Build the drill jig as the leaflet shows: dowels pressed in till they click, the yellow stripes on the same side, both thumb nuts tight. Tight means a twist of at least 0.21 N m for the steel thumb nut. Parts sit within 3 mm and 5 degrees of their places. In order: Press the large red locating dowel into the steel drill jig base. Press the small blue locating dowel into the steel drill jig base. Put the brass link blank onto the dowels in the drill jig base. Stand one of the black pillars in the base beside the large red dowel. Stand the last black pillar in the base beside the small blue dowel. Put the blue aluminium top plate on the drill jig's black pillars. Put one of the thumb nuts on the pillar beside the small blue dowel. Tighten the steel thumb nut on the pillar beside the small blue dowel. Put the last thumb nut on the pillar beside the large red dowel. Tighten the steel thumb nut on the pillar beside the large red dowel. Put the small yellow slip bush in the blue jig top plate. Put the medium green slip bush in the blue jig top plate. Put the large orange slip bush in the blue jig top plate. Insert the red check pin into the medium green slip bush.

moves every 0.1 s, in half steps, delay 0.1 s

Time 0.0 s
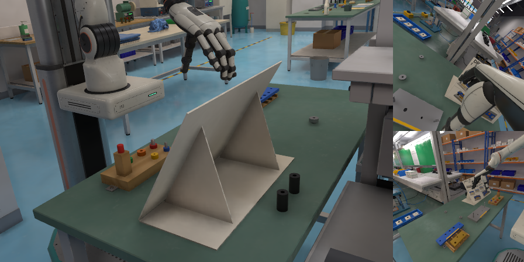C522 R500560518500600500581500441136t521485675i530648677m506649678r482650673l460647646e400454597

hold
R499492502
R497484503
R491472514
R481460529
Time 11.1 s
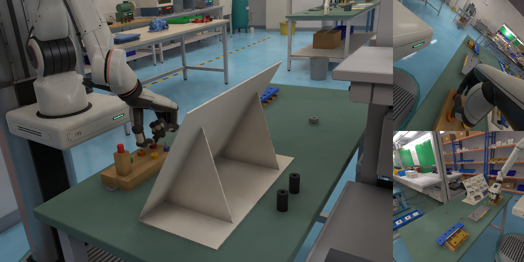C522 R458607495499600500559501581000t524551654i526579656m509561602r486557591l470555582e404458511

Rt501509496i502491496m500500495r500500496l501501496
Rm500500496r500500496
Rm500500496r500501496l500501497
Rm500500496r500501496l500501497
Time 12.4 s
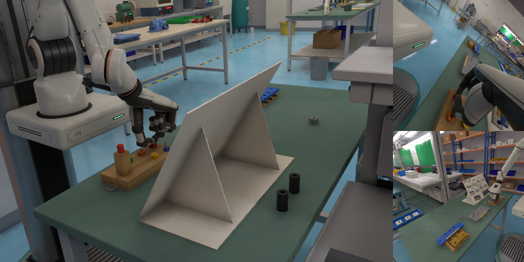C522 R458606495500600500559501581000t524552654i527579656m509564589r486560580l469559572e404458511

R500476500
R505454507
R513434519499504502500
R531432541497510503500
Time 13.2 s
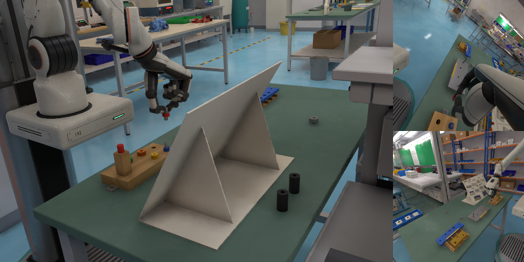C522 R473587512494600495571508570000t524552654i527579656m509564589r486561580l469559572e389454529

R569490583496520502500
R570496582497520500500
R570502582497522500500
R569512580497522503500
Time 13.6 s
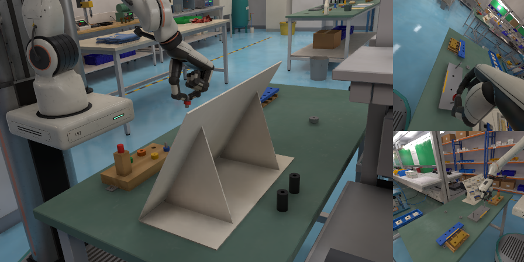C522 R489586530488599491581515557000t524552654i527579656m509564589r486561580l469559572e393454530

R567520579497522503500
R566534578499522502500
R558546568499520502500
R541556547497514500500
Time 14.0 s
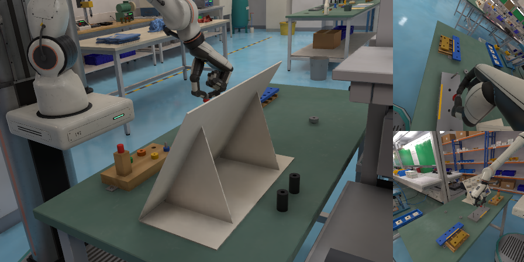C522 R503593546482598491588520543000t524552654i527579656m509564589r486561580l469559572e408456532

R524558530500508497500
R510544513t503509497
R502528501
hold
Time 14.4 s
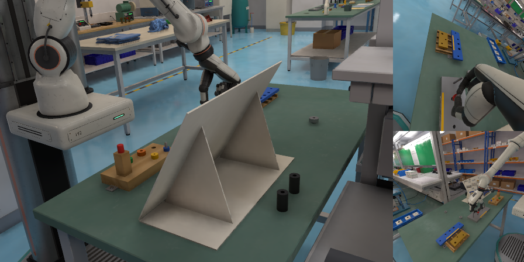C522 R506604550482598491589520540000t525552654i527579657m509564589r486561580l469559572e418460533

hold
R497500500
R497500500500500500500
hold
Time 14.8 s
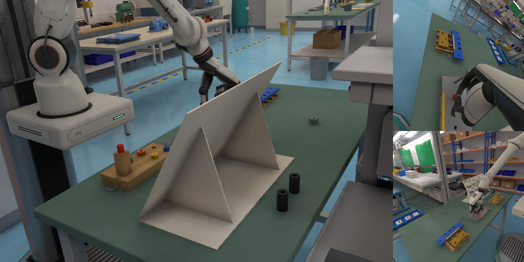C522 R506604550482598491589520540000t525552654i527579657m509564589r486561580l469559572e418460534

R498498499
hold
R500502497501500498500
R501504496503500497500
R501506496
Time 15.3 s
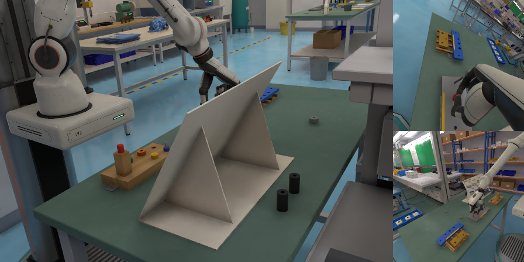C522 R506604550483598492590519540000t525552654i527579657m509564589r486561580l469559572e419460533

R500504497
R501502498
R503500500
R503500503
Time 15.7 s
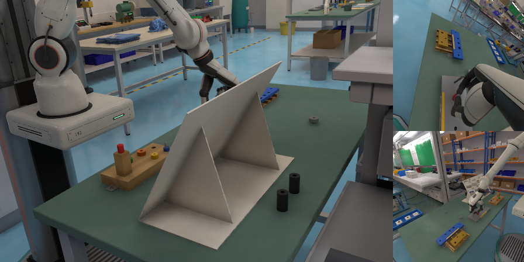C522 R507606550484598492590518540000t525552654i527579657m509564589r486561580l469559572e420460533

hold
R499498502502500494500
R497498500505500488500
R494498498506500487500
